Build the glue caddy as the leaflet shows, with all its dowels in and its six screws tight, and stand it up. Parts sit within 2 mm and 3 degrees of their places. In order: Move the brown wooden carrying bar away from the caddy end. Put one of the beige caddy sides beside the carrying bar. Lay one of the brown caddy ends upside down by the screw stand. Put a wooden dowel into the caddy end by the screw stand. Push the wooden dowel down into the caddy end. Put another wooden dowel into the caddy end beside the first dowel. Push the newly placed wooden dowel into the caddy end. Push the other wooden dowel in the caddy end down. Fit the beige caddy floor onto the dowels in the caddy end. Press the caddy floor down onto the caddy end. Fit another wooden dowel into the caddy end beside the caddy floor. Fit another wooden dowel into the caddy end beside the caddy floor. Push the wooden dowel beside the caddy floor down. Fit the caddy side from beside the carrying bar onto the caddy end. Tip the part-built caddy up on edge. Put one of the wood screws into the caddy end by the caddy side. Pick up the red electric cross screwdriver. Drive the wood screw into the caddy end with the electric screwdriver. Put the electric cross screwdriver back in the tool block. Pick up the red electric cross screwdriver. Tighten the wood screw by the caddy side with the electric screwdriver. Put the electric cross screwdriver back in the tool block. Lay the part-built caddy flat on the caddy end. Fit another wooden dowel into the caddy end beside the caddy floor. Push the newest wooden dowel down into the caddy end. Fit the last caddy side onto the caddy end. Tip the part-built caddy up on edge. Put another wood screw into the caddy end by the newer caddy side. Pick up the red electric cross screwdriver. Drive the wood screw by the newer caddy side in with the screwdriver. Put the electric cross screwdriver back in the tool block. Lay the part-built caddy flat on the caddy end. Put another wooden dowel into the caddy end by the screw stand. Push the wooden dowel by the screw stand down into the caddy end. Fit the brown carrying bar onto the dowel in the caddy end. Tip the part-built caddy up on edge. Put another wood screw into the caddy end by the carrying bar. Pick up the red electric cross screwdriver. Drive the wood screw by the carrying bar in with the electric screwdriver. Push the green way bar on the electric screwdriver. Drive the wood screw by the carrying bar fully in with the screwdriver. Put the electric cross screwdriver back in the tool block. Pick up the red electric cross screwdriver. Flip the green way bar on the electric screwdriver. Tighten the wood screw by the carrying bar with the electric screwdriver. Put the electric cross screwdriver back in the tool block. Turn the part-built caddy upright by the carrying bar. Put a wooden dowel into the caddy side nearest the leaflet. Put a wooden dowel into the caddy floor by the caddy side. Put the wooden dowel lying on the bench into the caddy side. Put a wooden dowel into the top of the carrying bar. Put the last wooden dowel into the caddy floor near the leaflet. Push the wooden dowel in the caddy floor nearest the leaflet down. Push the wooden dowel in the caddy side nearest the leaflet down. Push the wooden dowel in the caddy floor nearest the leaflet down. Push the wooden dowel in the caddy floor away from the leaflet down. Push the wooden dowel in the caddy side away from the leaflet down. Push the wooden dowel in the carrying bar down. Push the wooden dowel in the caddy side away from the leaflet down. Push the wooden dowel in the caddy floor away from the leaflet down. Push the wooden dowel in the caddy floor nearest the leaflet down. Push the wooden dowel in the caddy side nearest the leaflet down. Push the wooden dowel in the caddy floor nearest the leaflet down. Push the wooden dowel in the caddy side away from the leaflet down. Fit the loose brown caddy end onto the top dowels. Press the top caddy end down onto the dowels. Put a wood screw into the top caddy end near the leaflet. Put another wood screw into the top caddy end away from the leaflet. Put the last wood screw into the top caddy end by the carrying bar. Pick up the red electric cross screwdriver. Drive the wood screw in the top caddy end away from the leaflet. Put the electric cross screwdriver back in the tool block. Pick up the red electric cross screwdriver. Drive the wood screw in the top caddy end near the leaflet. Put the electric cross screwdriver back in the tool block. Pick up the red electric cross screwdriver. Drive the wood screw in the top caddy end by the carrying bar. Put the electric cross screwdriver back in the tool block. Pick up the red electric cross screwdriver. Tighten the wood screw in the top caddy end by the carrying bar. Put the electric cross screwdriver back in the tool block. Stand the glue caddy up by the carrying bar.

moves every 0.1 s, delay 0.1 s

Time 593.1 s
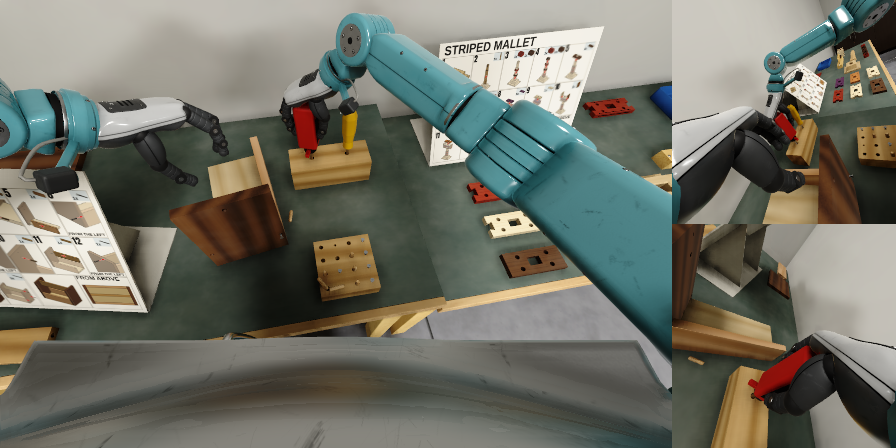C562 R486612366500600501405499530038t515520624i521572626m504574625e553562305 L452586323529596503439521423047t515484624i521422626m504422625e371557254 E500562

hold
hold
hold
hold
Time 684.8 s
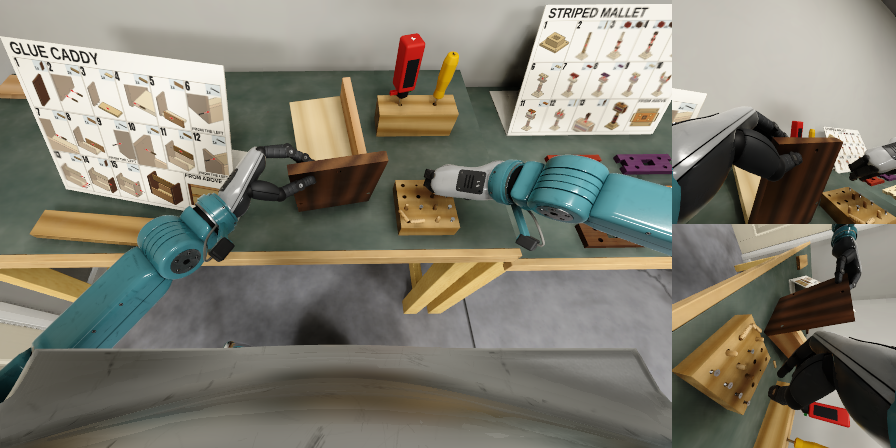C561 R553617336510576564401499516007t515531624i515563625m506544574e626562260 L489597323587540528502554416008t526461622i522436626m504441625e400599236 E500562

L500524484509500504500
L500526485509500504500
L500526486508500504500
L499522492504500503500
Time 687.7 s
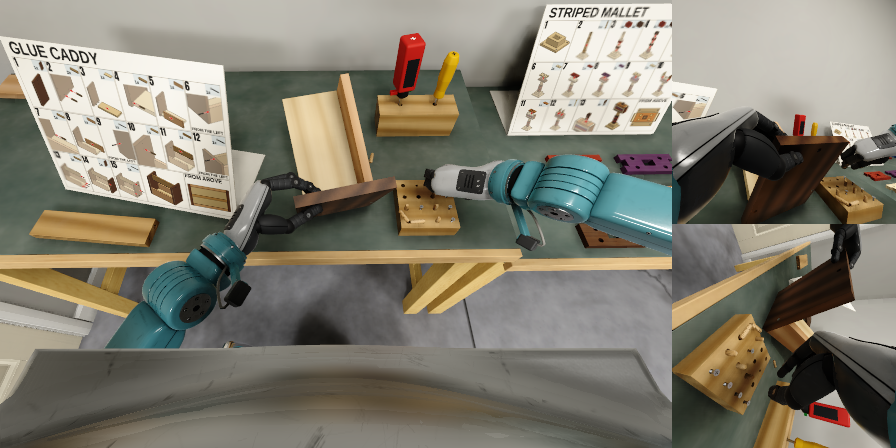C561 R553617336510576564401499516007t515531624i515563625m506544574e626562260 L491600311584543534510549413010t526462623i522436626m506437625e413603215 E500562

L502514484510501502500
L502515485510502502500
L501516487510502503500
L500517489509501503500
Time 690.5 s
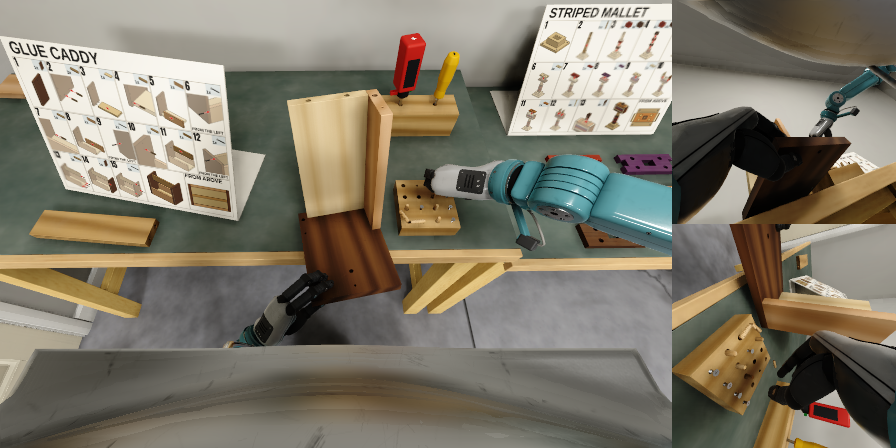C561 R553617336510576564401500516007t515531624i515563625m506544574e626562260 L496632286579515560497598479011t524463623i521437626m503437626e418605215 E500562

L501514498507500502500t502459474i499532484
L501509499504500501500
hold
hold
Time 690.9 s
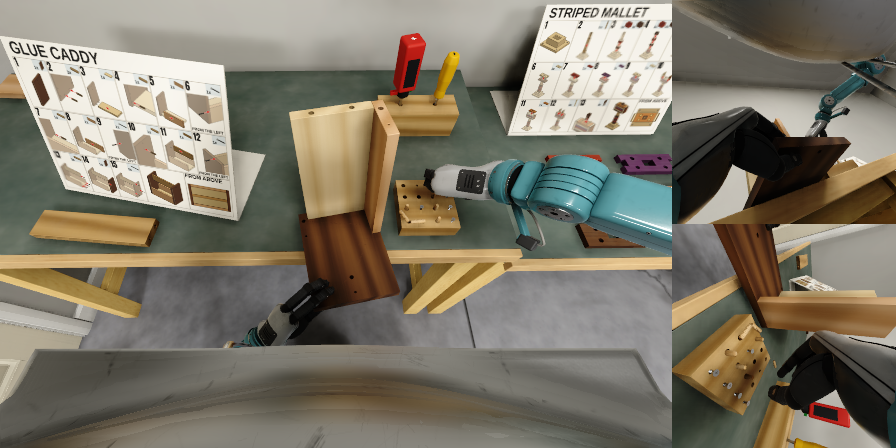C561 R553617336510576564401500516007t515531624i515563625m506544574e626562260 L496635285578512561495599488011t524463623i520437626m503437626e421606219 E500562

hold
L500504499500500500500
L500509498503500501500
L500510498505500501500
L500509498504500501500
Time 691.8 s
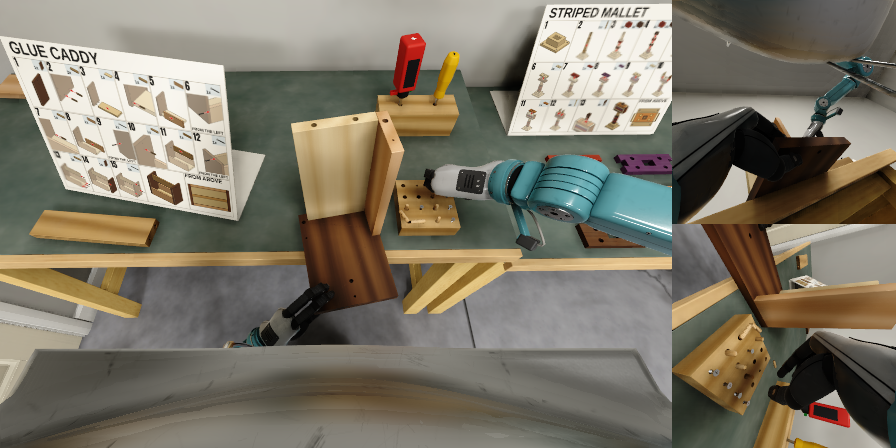C561 R553617336510576564401499516007t515531624i515563625m506544574e626562260 L496640285579508561493600496011t524463623i520437626m503437626e424608223 E500562

L498498513498501499500
L498498513498502499500
L498499513498502500500
L498500512499502500500t504459473
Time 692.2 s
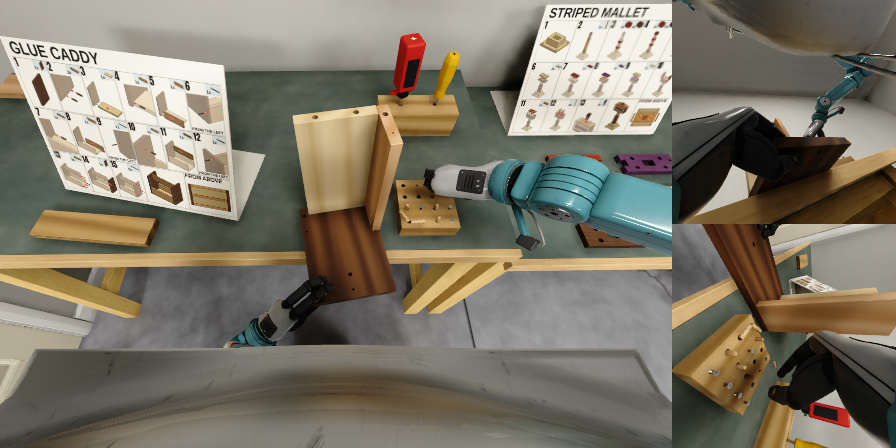C561 R553617336510576564401499516007t515531624i515563625m506544574e626562260 L495639289580508559493600496011t524463623i520437626m504437626e424608226 E500562

L498501511
L498500510499501500500
L499500507
hold
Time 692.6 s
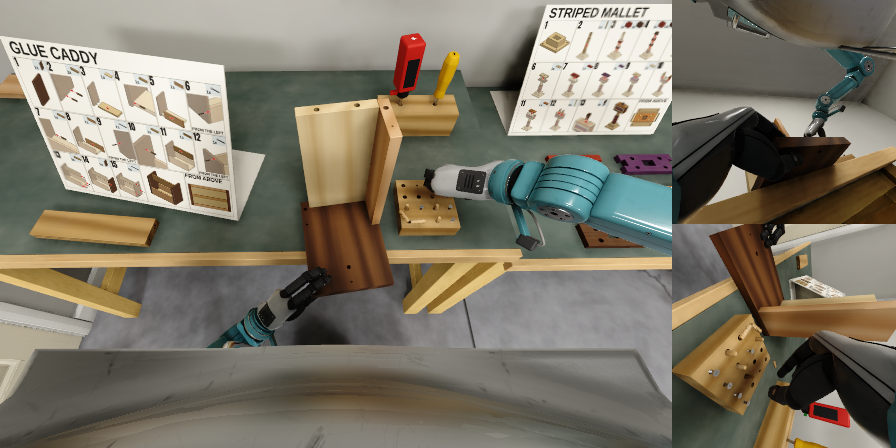C561 R553617336510576564401499516007t515531624i515563625m506544574e626562260 L494639293582508557492600497011t525463623i520437626m504437626e424609231 E500562

L501500502498500499500
hold
hold
Rt500501500i500499500 L501499500t503467482i500524490m501514494
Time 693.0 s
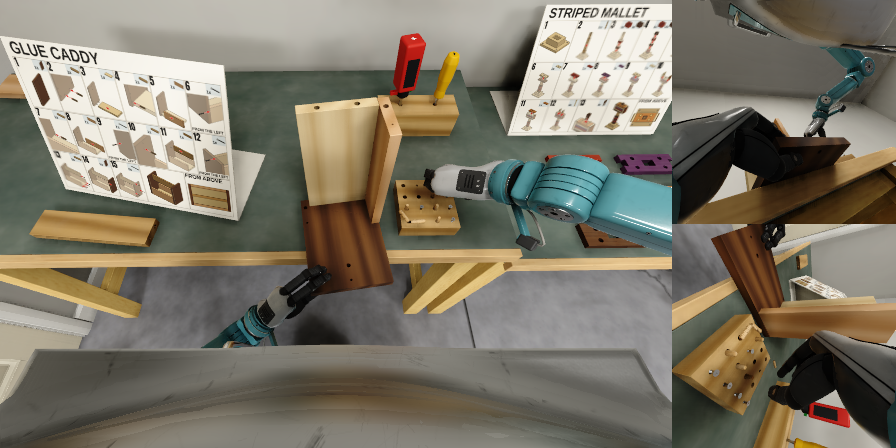C561 R553617336510576564401499516007t515531624i515563625m506544574e626562260 L494639294582508557493600496011t525463623i520437626m504437626e424609231 E500562

Rt501503500i501496499m500499499 L501498499t501488495i500509497m500505498
Rt500501500i500499500m500499500 Lt499500500i499500500m500499500
Ri500501500 L501499499t499500500i498498500m500498500
Lt500500499i499497500m500497500
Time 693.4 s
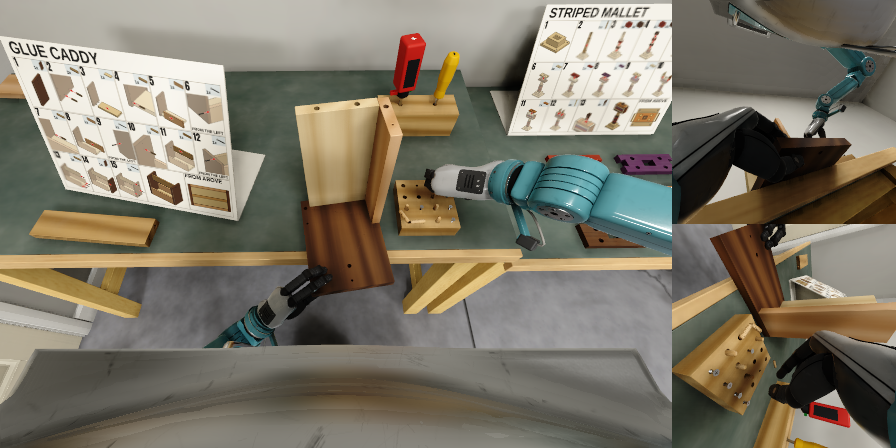C561 R553617336510576564401499516005t515532624i516561625m506543574e626562260 L495639293582509557493600495016t525467624i521436626m504436626e423608230 E500562

Lt500500499i499497500m500497500
Lt498505500i499495500m500495500
Lt494508500i500494500m500495500
Lt491508501i501497500
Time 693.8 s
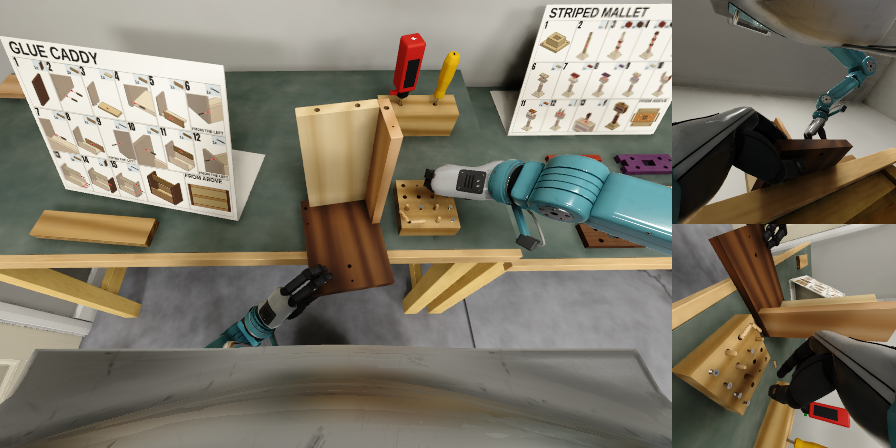C561 R553617336510576564401499516005t515532624i516562625m506543574e626562260 L495639293582508557493600495024t524471624i520432626m504432626e424609230 E500562

Lt493505501
Lt496501500
Lt499501500i500498500m500498500
Lt499505500i500494500m500494500
hold
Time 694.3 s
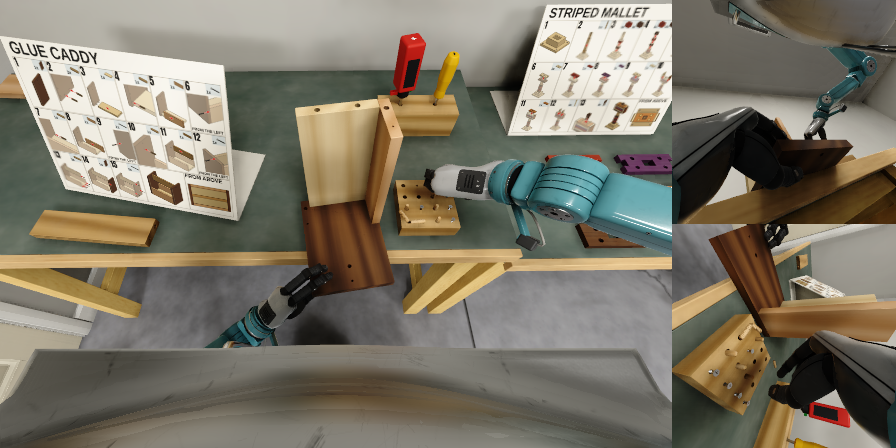C561 R553617336510576564401500516005t515532624i516562625m506543574e626562260 L495639293582509557493600495034t516478624i521429626m504428626e423608230 E500562

hold
hold
hold
L499500499
L495500496
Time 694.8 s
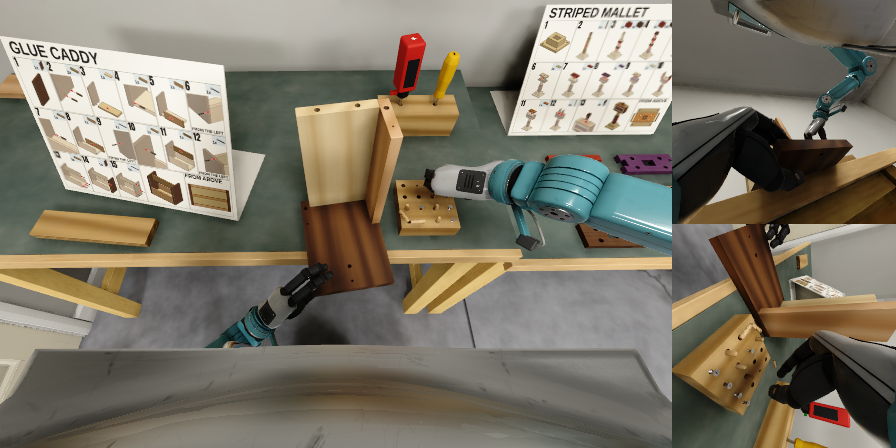C561 R553617336510576564401499516005t515532624i516562625m506543574e626562260 L495639293582509557493600495043t515482625i521424626m504424626e423608230 E500562

L489499492
L481498486
L476496482
L476491482500501501500
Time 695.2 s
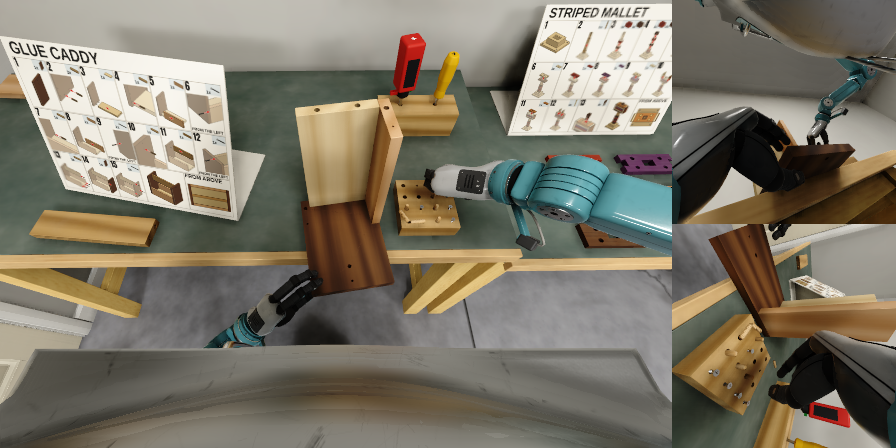C561 R553617336510576564401499516005t515532624i516562625m506543574e626562260 L487638288582509557493600495044t515482625i521424626m504424626e417606225 E500562

L478485485500503503500
R500502500 L482477489499505505500
R500505500 L486471493498507507500
R500508500 L490468496498508508500
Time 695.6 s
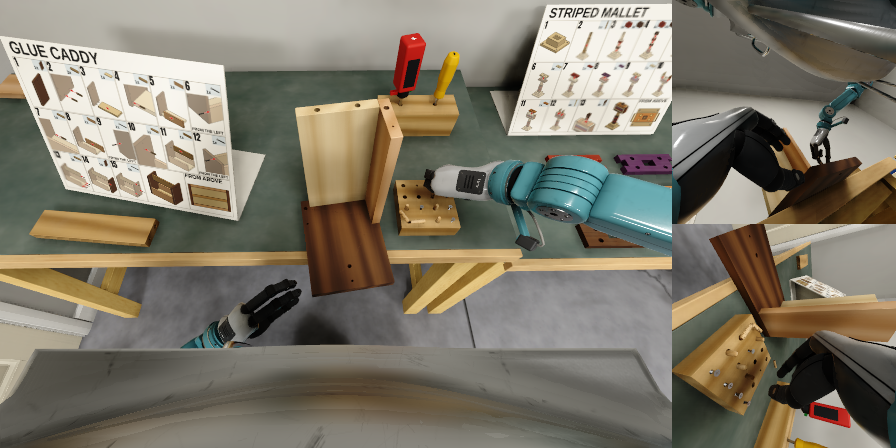C561 R553618336510576564401499516005t515532624i516562625m506543574e626562260 L480629283585516551485599494044t515482625i521424626m504424626e402598219 E500562

R500510500 L492469499499508507500
R501511500 L491474509499507507500
R500512500 L490481519499507507500
R500511501 L490485527499507506500
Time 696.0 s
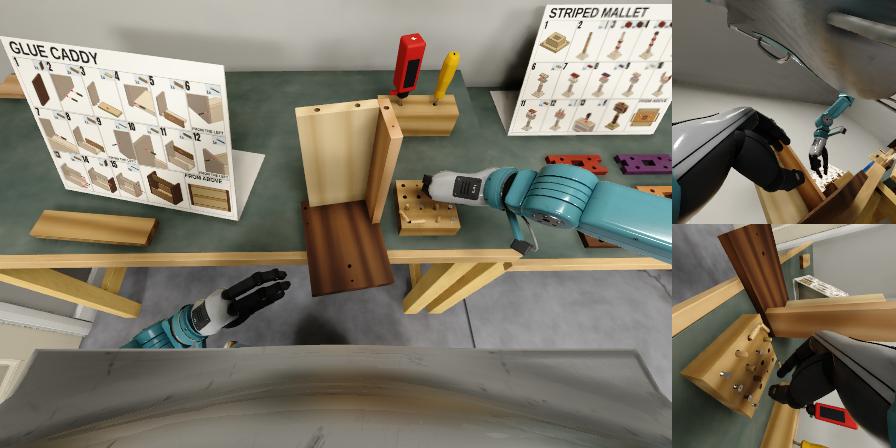C561 R553622336510576564401499516005t515532624i516562625m506543574e625564259 L476618286587527541473596494044t515482625i521424626m504424626e389590223 E500562

R500510501 L489487531499507506500
R500508500t500504499i500496499m500500499 L489488533499507507500
R500507500t500499500i499500500m500501500 L489489533498506507500
R501504500t500504499i500496499m500500499 L489490532498506507500
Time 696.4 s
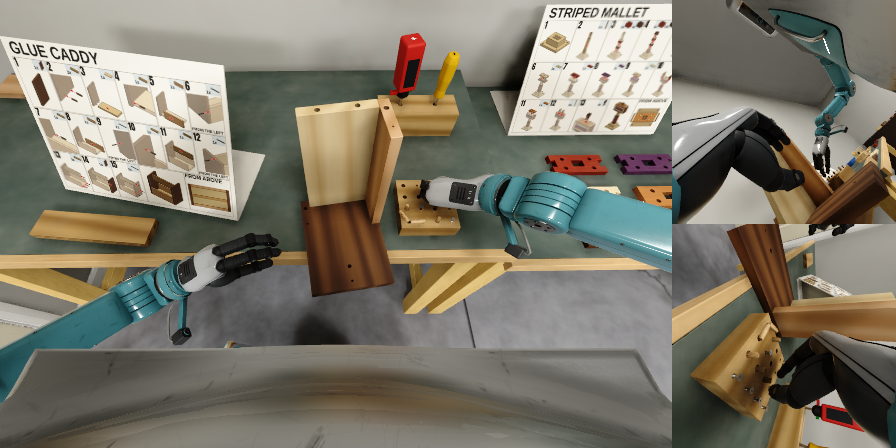C561 R553626336510576564401499516003t515533624i516560625m506543574e625566259 L471613299588537531463593495044t515482625i521424626m504424626e384585236 E500562

R501502500t500498501i500502501m500500501 L489490531499506507500
Rt500499501 L489489531499507507500
L489489531498507507500
L488489531498506507500
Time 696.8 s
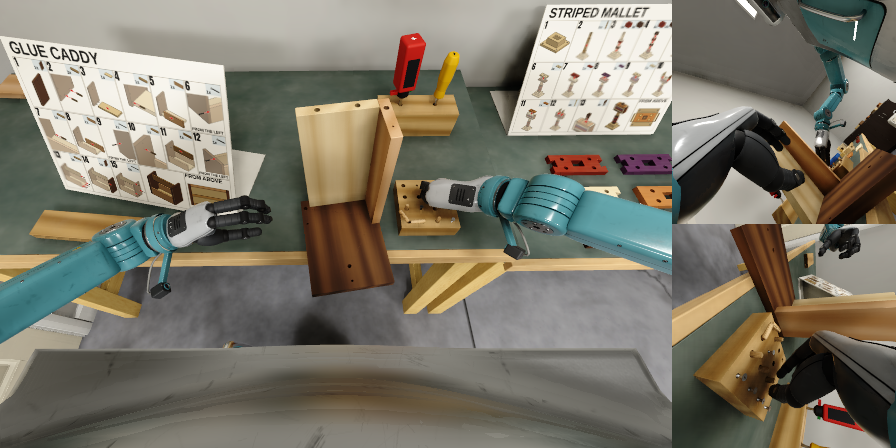C561 R553627336510576564401500516005t515532624i516562626m506543575e625566259 L467609312586547521453588498044t515482625i521424626m504424626e382580249 E500562

L488489530499506507500
R500500500 L490490526499506506500
L493493522499505505500
L496495516499503504500
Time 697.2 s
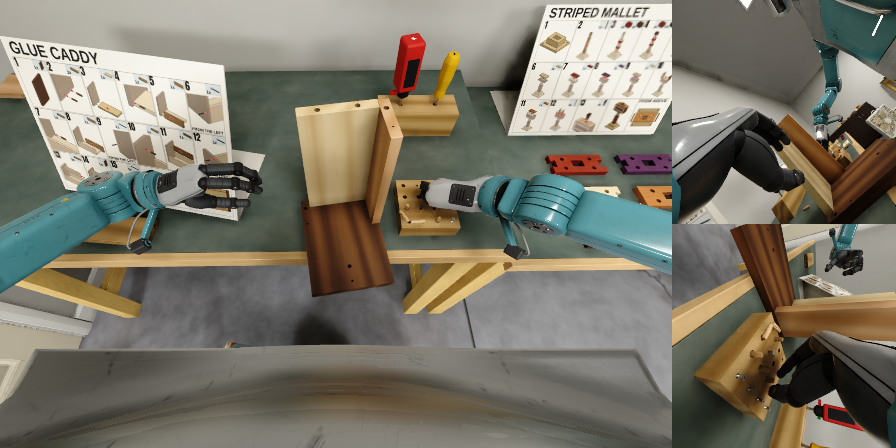C561 R553627336510576564401500516005t515532625i516562626m506543575e625566259 L462605323583555513445584500044t515482625i521424626m504424626e383577260 E500562

L497496510
L498498505500501501500
hold
hold
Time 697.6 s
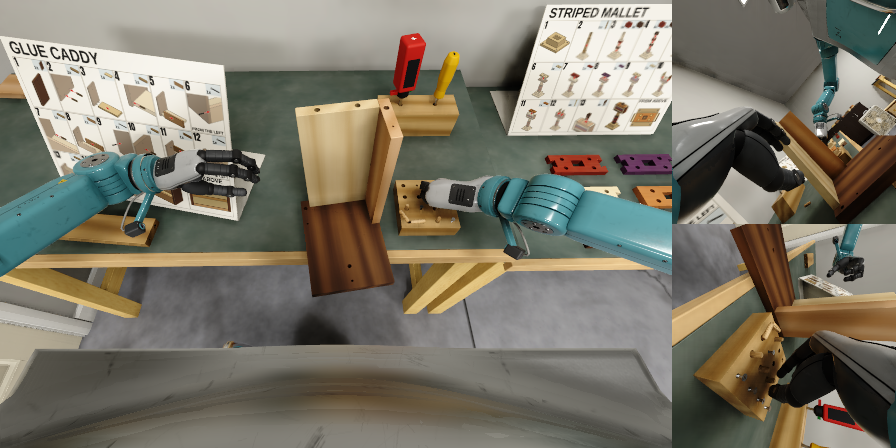C561 R553627336510576564401499516005t515532625i516562626m506543575e625566259 L461604326582556511443582501044t515482625i521424626m504424626e384576263 E500562

hold
R500501500
R500502501t500499500i499501500
R500504501
R501505500
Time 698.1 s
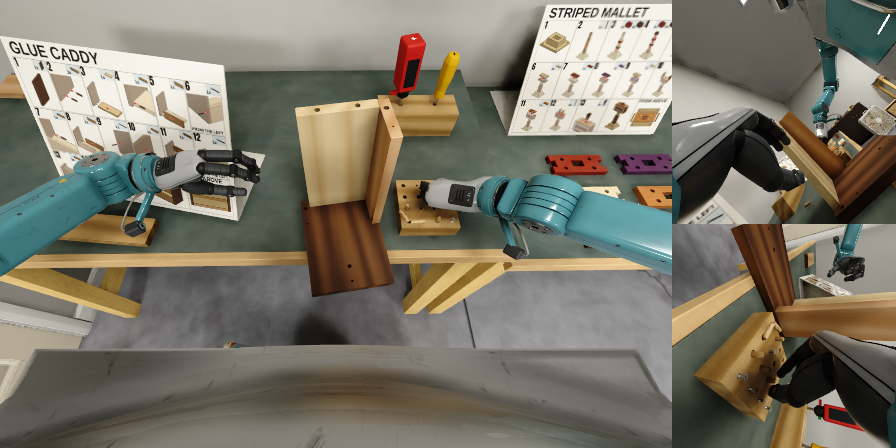C561 R553627336510576564401499516006t515532625i515562626m506543575e624567259 L461604326582556511443582501044t515482625i521424626m504424626e384576263 E500562

R501505500t500499500i500501500
R500504501
R499503500
R500503499
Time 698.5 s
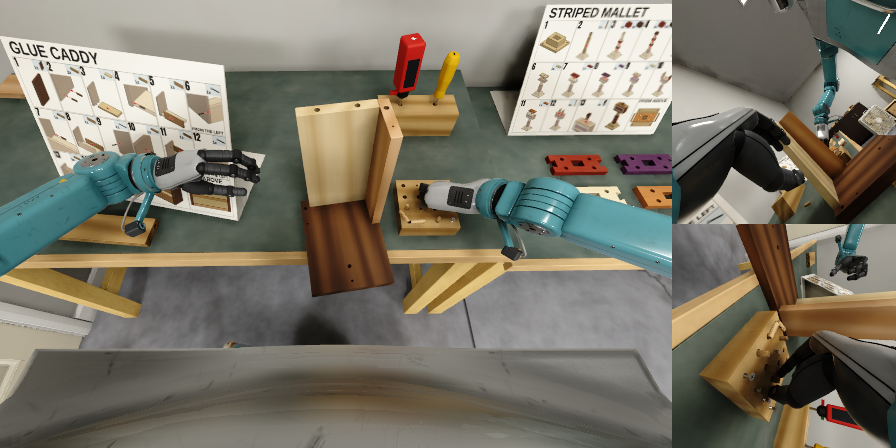C561 R554629337510576564401500516007t515531625i515563626m506543575e624567260 L461604326582556511443582501044t515482625i521424626m504424626e384576263 E500562

R500502500m500500499
R500502500
hold
Rt501499500i500501500
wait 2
Rt501503500i500497500
Rt501505500i501495500
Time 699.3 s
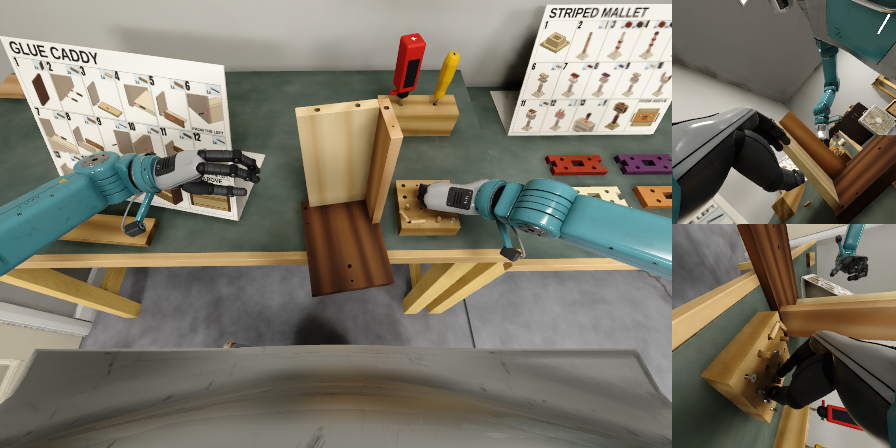C561 R553629336510576564401499516007t514530624i515562626m506544574e624568259 L461604326582556511443582501044t515482625i521424626m504424626e384576263 E500562

hold
Rt501505500i501493500
Rt500505500i501493500
Rt500505500i501492499
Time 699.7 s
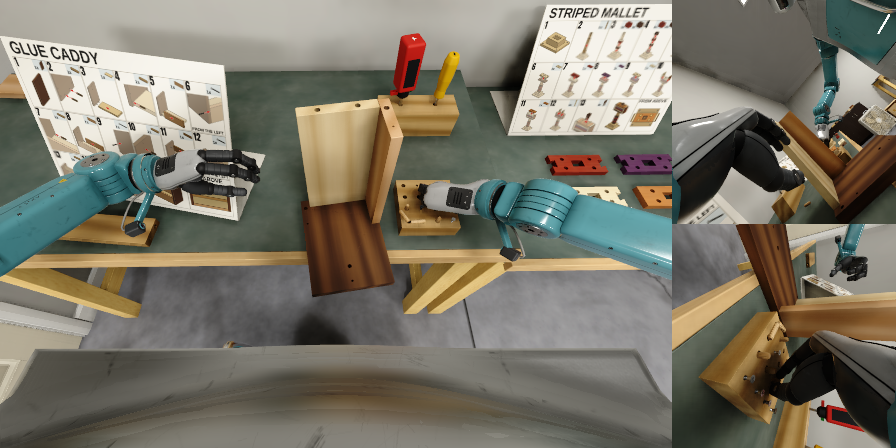C561 R553629336510576564401499516000t515536625i516559627m506543574e624568259 L461604326582556511443582501044t515482625i521424626m504424626e384576263 E500562

Rt500505500i501492499
Rt500502499
Rt501506498i502490497m500500498
Rt501507497i502489496m500500497
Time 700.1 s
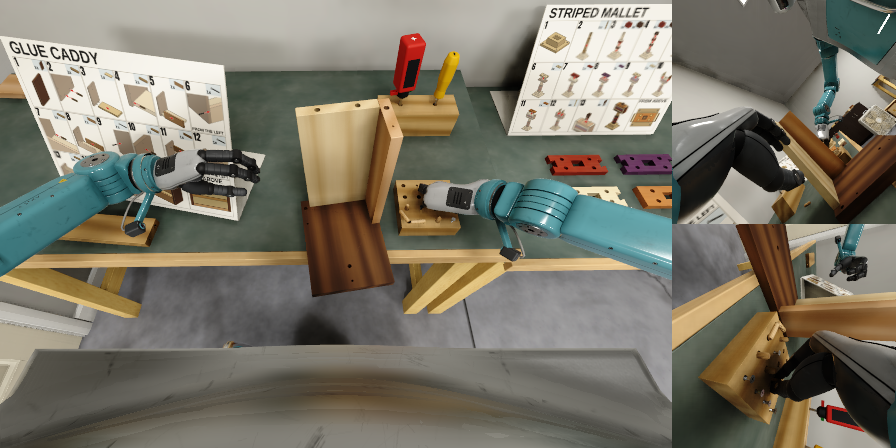C561 R553629336510576564401499516000t515537625i516556627m506543574e624568259 L461604326582556511443582501044t515482625i521424626m504424626e384576263 E500562

Rt501509497i502489496m500500497
Ri502489497m500500497
R502501499t501508498m500500497
R502499499m500500497
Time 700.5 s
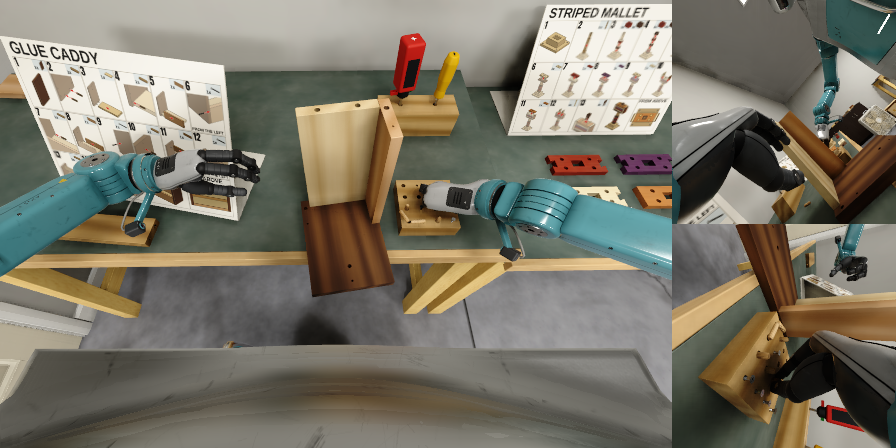C561 R553629336510576564401499516000t515538624i516556627m506544569e624568259 L461604326582556511443582501044t515482625i521424626m504424626e384576263 E500562

R501496500
R501493500t500507498i501491497m500500497
R501492500t500506498i501493498m500501498
R501491500m500500499
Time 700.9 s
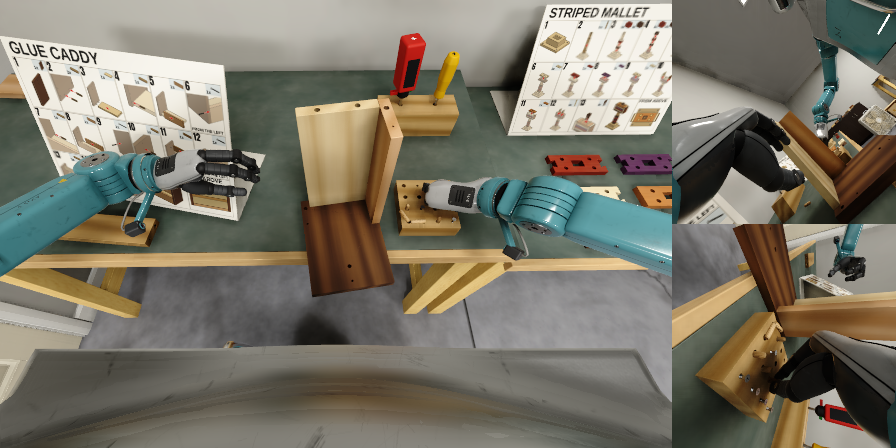C561 R554627336510576564401499516000t516537625i516555627m507544566e624567259 L461604326582556511443582501044t515482625i521424626m504424626e384576263 E500562

R501490501m500500501
R500490501t500507498
R499494500
hold
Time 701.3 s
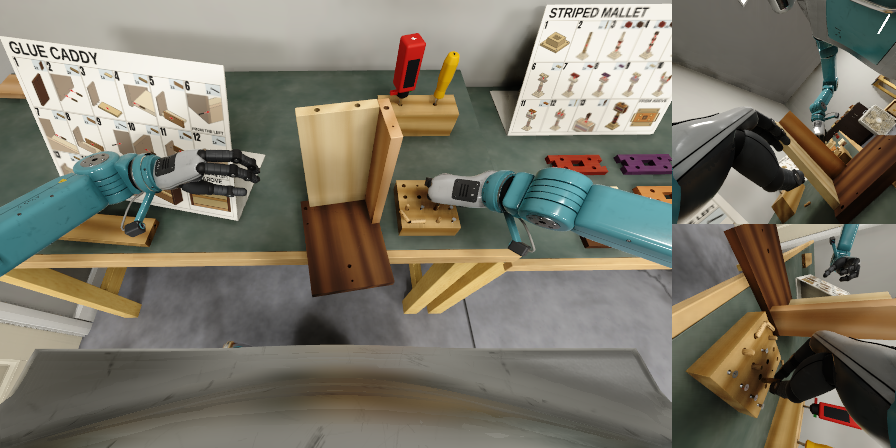C561 R554623336510576564401500516000t515537625i516555627m507544567e625565259 L461604326582556511443582501044t515482625i521424626m504424626e384576263 E500562

hold
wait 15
R499497497
R497493493
R494491487
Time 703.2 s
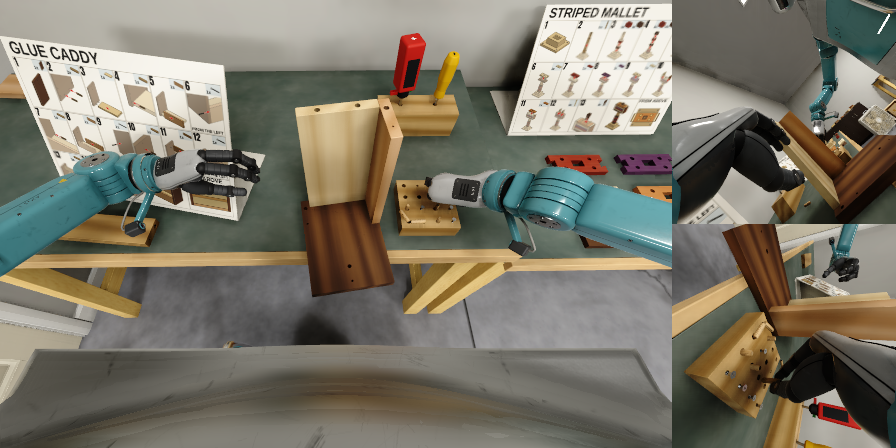C561 R553623336510576564401499516000t515537625i516555627m507544567e625564259 L461604326582556511443582501044t515482625i521424626m504424626e384576263 E500562

R491491483
R487494481
R485498479
R484500479
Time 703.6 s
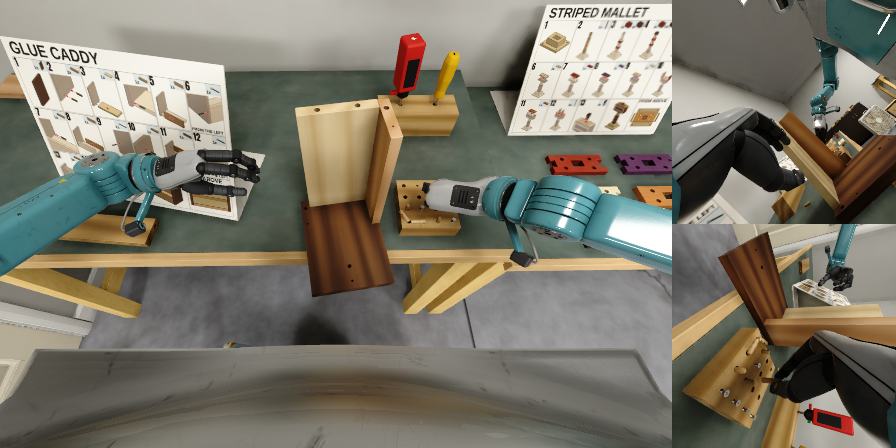C561 R549619328510576564401500516000t515537625i516555627m507544567e626566256 L461604326582556511443582501044t515482625i521424626m504424626e384576263 E500562

R483500480
R482500481e495510501
R481500482
R479501485499502500500
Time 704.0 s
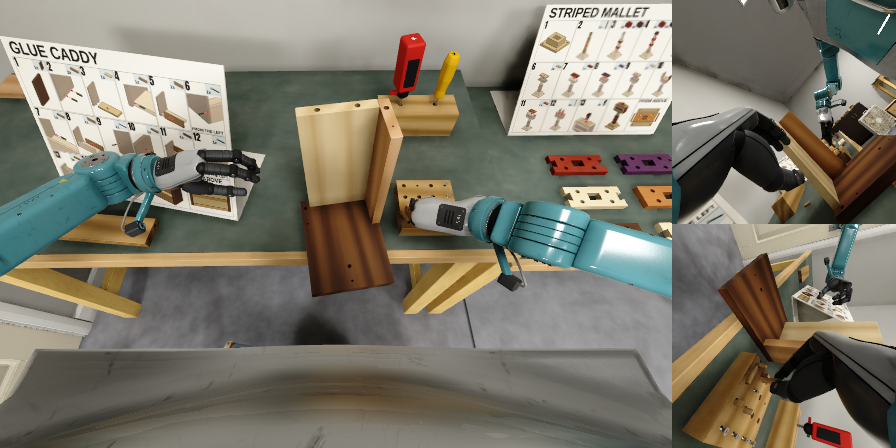C561 R541619319510576564401499516000t515537625i516555627m507544567e624570256 L461605326582556511443582501044t515482625i521424626m504424626e383576263 E500562

R478503488499504500500
R477504493500506500500
R475504496500507500500
R474504498500508500500
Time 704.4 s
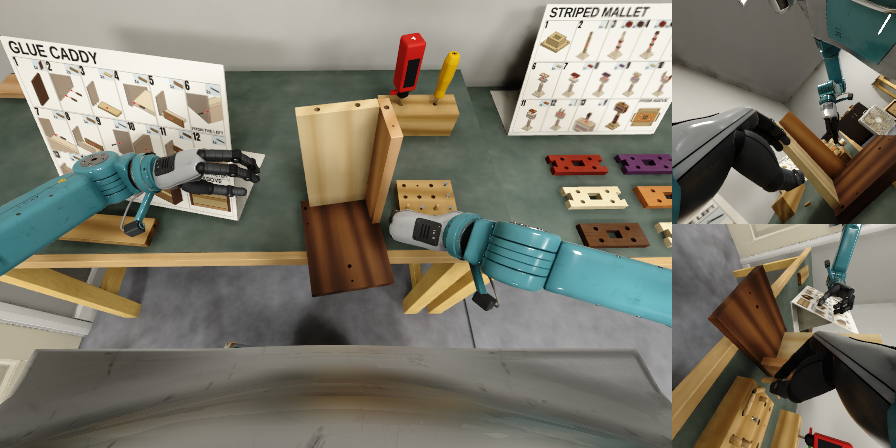C562 R532620314515577562403499523000t515537625i516555627m507544567e614581257 L461603326582556511443582501044t515482625i521424626m504424626e383575262 E500562

R473505498500508500500
R473505498500508500500
R474505498500507500500
R474504499500507500500
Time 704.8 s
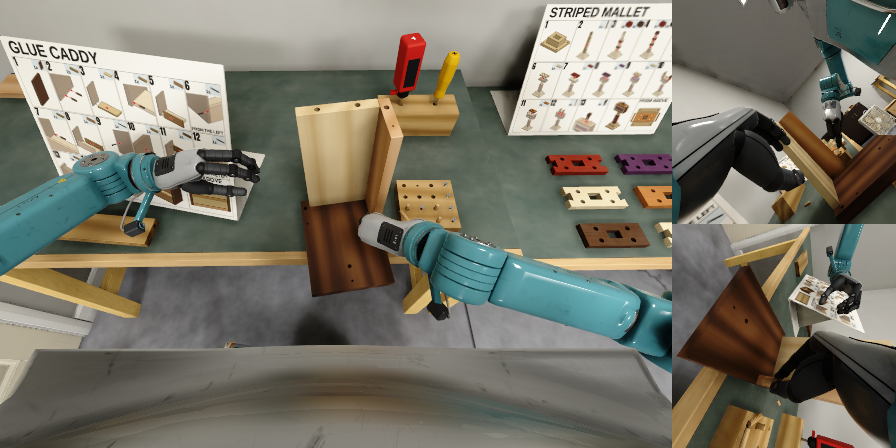C562 R522621314521577560406499533000t515537625i516555627m507544567e603590259 L461603325582556511443582501044t515482625i521424626m504424626e383575262 E500562

R474503500500507500500t502507498i501493498m500500501
R474503502500507500500
R474503504500506500500
R474502505500505500500
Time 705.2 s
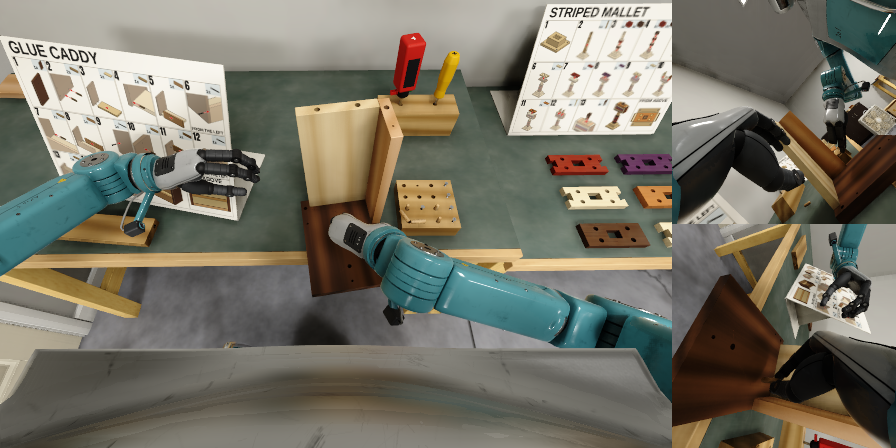C562 R509623314528577557410500544000t516537625i516555627m506544568e584600261 L461603325582556511443582501044t515482625i521424626m504424626e383575262 E500562

R474501506500505500500
R474502507501506500500
R475502507501506500500e468502507
R475502507500505500500
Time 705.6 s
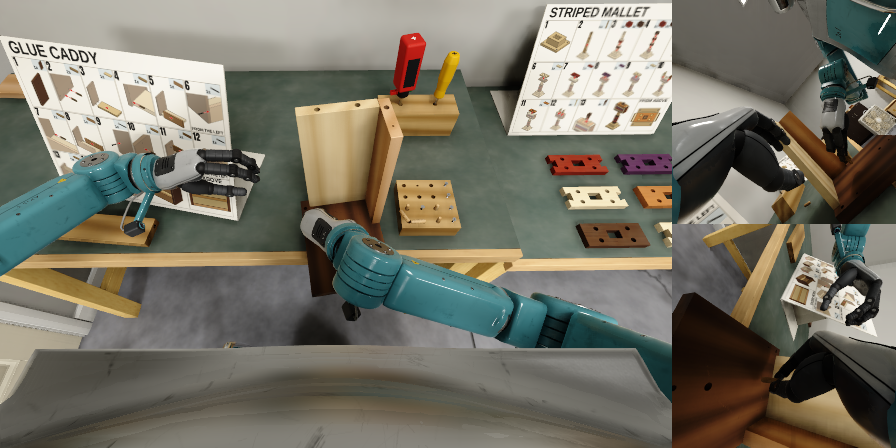C562 R500624316532577555414500551000t516537625i516555627m506544568e573602262 L461603325582556511443582501044t515482625i521424626m504424626e383575262 E500562

R475502508500505500500
R477503509500505500500
R480502511500504500500
R486501516
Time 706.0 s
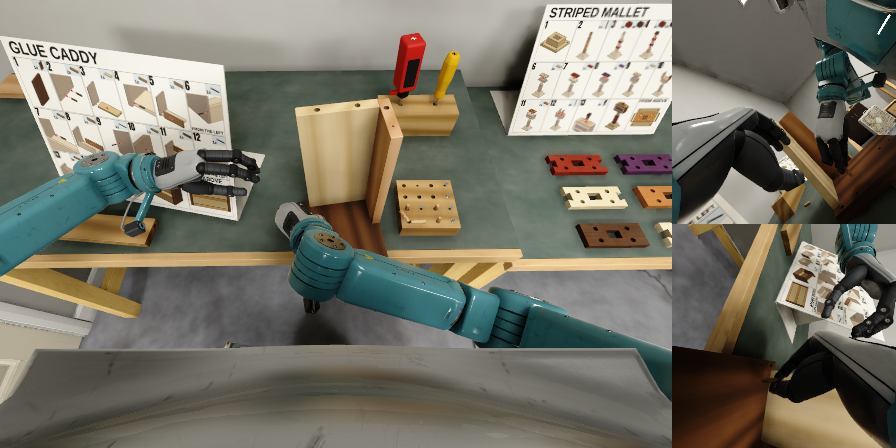C562 R488625320538577552419500558000t516537625i516555627m506544568e557602265 L461604325582556511443582501044t515482625i521424626m504424626e383575262 E500562

R490501520
R493502520
R495502516
R497501511
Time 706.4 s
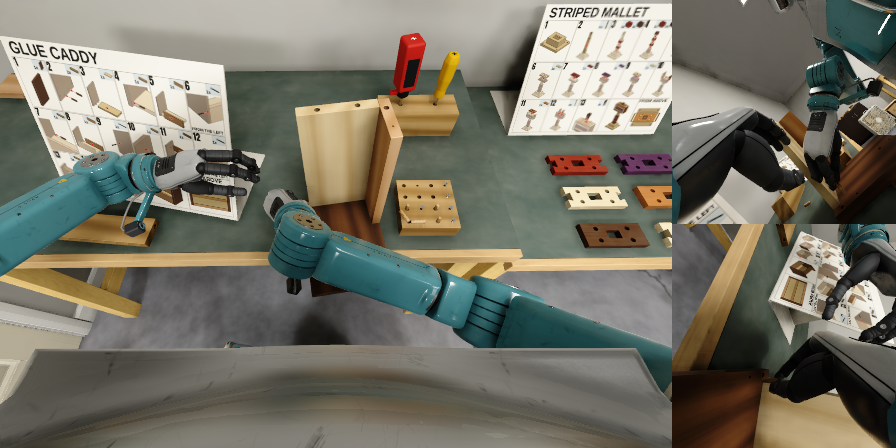C562 R485626328538577552420500559000t516537625i516555627m506544568e553600269 L461604326582556511443582501044t515482625i521424626m504424626e383575262 E500562

R498500507
R499500504
hold
hold
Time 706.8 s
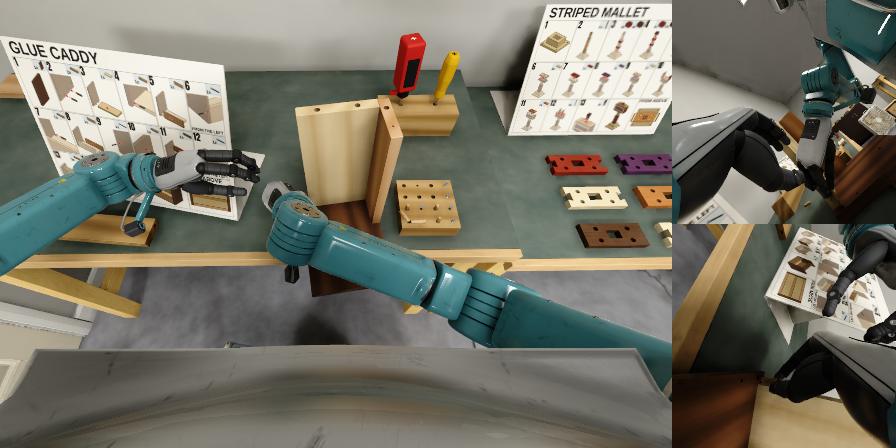C562 R484626331538577552419500559000t516537625i516555627m506544568e553599270 L461604326582556511443582501044t515482625i521424626m504424626e383575262 E500562

hold
R500501500500500501500
R500501501
R500502502499500502500
R501502503498500503500
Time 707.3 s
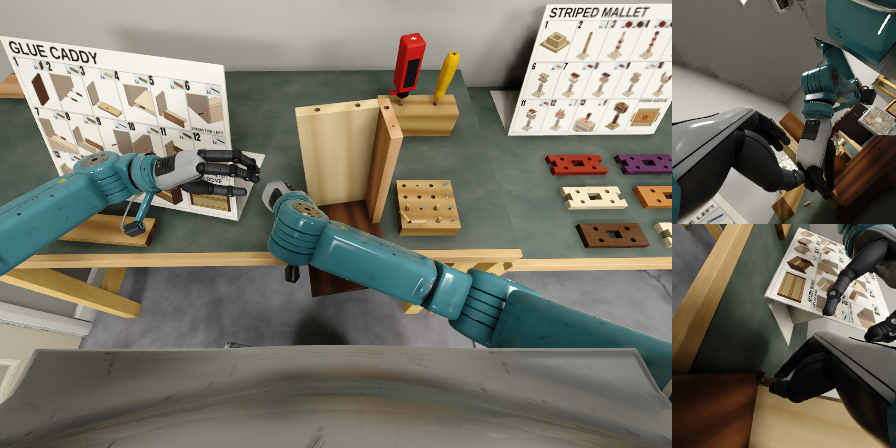C562 R484627332537577552419499559000t516537625i516555627m506544568e553599270 L461604326582556511443582501044t515482625i521424626m504424626e383575262 E500562

R501503502499500503500
R501503502499500503500
R500503501499500503500
R500502501499500502500
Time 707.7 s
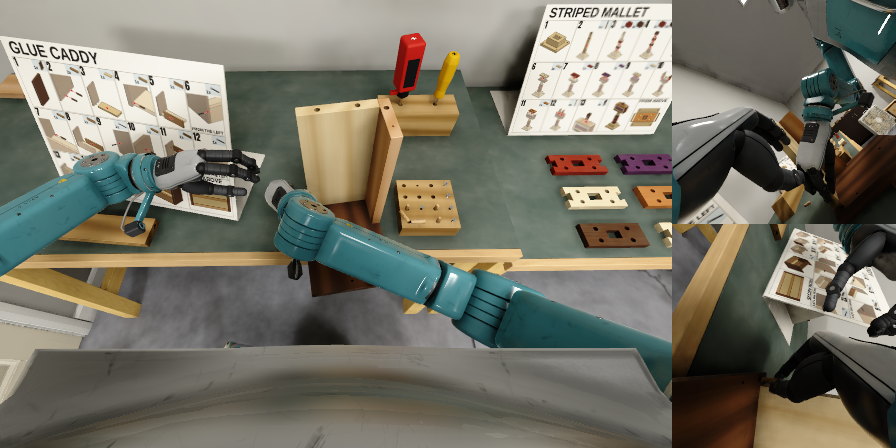C562 R484628332533580550420496559000t516537625i516555627m506544568e554600270 L461604326582556511443582501044t515482625i521424626m504424626e383575262 E500562

R501502501
R501501501500500501500
hold
hold
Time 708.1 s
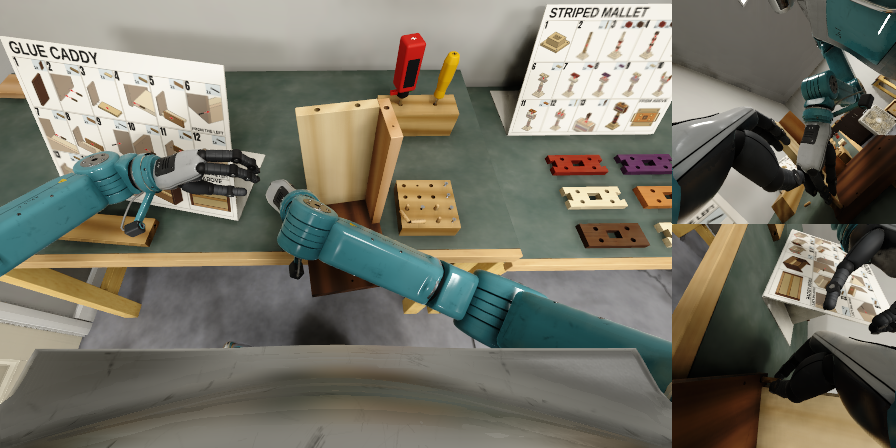C562 R484628333532581550420495559000t516537625i516555627m506544568e555600269 L461604326582556511443582501044t515482625i521424626m504424626e383575262 E500562

hold
hold
hold
Rt500507498
